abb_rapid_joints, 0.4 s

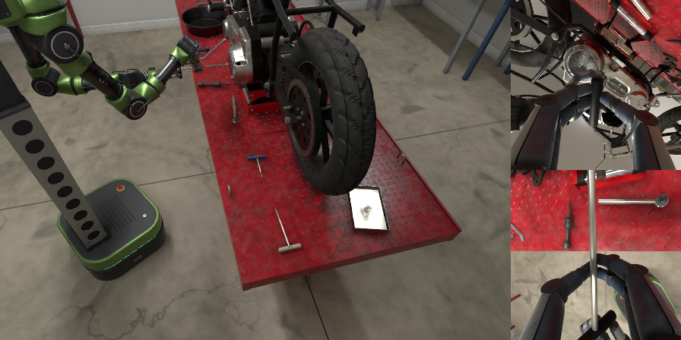R joints -6 20 96 38 -74 122, 668 -82 966, 31 12 -94, -43 -87 -25, 0, tips 0 -6 144, 12 5 146, -12 4 146. L joints -36 -7 100 -63 -46 3, 576 -39 964, 86 -51 4, 46 74 -50, 10, tips 0 14 144, 12 -13 146, -12 -13 146. Torso joints 643. Base. Camera -156 -1315 1906, 46 46 -76, 72 -69 2
T_ROB_R: MoveAbsJ [-5.8,20.0,95.6,38.4,-73.7,122.2], vmax, fine, tool0;
T_ROB_R: g_MoveTo 0.0;
T_ROB_R: Set_thumb [0.0,-6.2,144.5];
T_ROB_R: Set_index [11.5,5.3,145.9];
T_ROB_R: Set_middle [-11.5,4.1,146.2];
T_ROB_L: MoveAbsJ [-36.5,-7.0,100.4,-62.8,-45.7,3.1], vmax, fine, tool0;
T_ROB_L: g_MoveTo 9.9;
T_ROB_L: Set_thumb [0.0,14.0,144.5];
T_ROB_L: Set_index [11.5,-13.3,145.5];
T_ROB_L: Set_middle [-11.5,-12.7,145.5];
Set_torso [643.0];
Set_base [0.0,0.0,0.0];

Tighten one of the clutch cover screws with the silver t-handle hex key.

T_ROB_R: MoveAbsJ [-5.9,20.3,96.0,42.7,-80.1,132.1], vmax, fine, tool0;
T_ROB_R: Set_thumb [0.0,-4.8,143.9];
T_ROB_R: Set_index [11.5,5.1,145.9];
T_ROB_R: Set_middle [-11.5,2.5,145.2];
T_ROB_L: MoveAbsJ [-36.4,-6.8,100.2,-62.6,-45.8,3.0], vmax, fine, tool0;
T_ROB_L: g_MoveTo 0.0;
T_ROB_L: Set_thumb [0.0,-2.0,137.5];
T_ROB_L: Set_index [11.5,0.4,139.7];
T_ROB_L: Set_middle [-11.5,0.5,140.3];
Set_base [0.1,0.0,0.0];
